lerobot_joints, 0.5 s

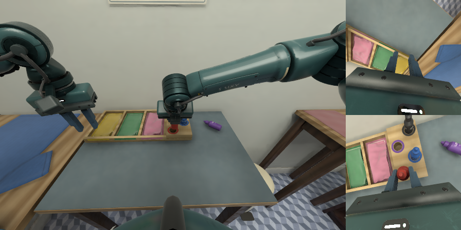R joints 118 15 -109 109 -101 72 96, 475 -7 101, 53 0 -85, 1 -100 0, 29. L joints 123 64 -98 122 -72 97 -104, 369 254 164, 10 0 -99, -30 95 -3, 29. Torso joints 253. Base. Head 0 37. Camera 116 0 395, 80 0 -60, 0 -100 0
{"right_j1.pos": 117.8, "right_j2.pos": 15.1, "right_j3.pos": -109.3, "right_j4.pos": 108.7, "right_j5.pos": -101.0, "right_j6.pos": 72.1, "right_j7.pos": 95.6, "right_grip.pos": 26, "left_j1.pos": 122.5, "left_j2.pos": 63.5, "left_j3.pos": -98.1, "left_j4.pos": 121.9, "left_j5.pos": -71.6, "left_j6.pos": 97.3, "left_j7.pos": -103.7, "left_grip.pos": 26, "t1.pos": 253.0, "forward.pos": 0.0, "left.pos": 0.0, "turn_left.pos": 0.0, "pan.pos": 0.0, "tilt.pos": 37.2}

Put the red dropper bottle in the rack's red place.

{"right_j1.pos": 115.8, "right_j2.pos": 13.4, "right_j3.pos": -110.4, "right_j4.pos": 107.7, "right_j5.pos": -103.3, "right_j6.pos": 71.2, "right_j7.pos": 97.2, "right_grip.pos": 22, "left_j1.pos": 122.5, "left_j2.pos": 63.5, "left_j3.pos": -98.1, "left_j4.pos": 121.9, "left_j5.pos": -71.6, "left_j6.pos": 97.3, "left_j7.pos": -103.7, "left_grip.pos": 26, "t1.pos": 253.0, "forward.pos": 0.0, "left.pos": 0.0, "turn_left.pos": 0.0, "pan.pos": 0.0, "tilt.pos": 37.2}
